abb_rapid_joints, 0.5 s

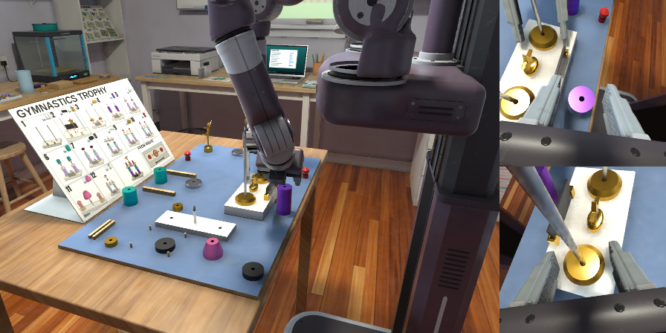R joints 5 65 36 84 67 43 -6, 309 -70 53, -26 66 -71, 93 37 0, 64. L joints 1 33 79 92 115 51 -31, 219 33 103, 6 -71 -70, -100 -8 0, 54. Torso joints 807. Base. Camera 41 790 471, 30 -86 -40, -94 -33 0
T_ROB_R: MoveAbsJ [5.1,64.7,35.9,83.7,67.4,43.2,-5.8], vmax, fine, tool0;
T_ROB_R: g_MoveTo 64.4;
T_ROB_L: MoveAbsJ [0.9,32.9,78.5,92.3,114.9,51.3,-31.2], vmax, fine, tool0;
T_ROB_L: g_MoveTo 54.2;
Set_torso [806.6];
Set_base [0.0,0.0,0.0];

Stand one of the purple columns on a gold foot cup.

T_ROB_R: MoveAbsJ [5.7,64.0,35.7,84.4,66.5,43.3,-5.3], vmax, fine, tool0;
T_ROB_R: g_MoveTo 62.4;
Set_base [0.0,0.1,0.0];
